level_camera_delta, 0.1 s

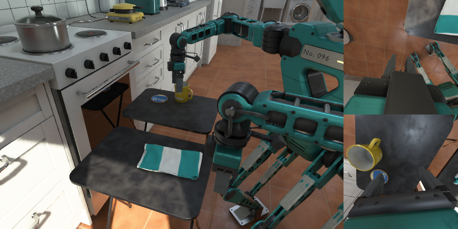R 31 438 962, 0 100 0, 18 0 -98, 94. L 120 394 338, -1 100 0, 32 0 95, 28. Camera 1160, 1 53 85, 100 -1 0

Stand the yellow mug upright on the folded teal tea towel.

R513500544500517500500 L500500500
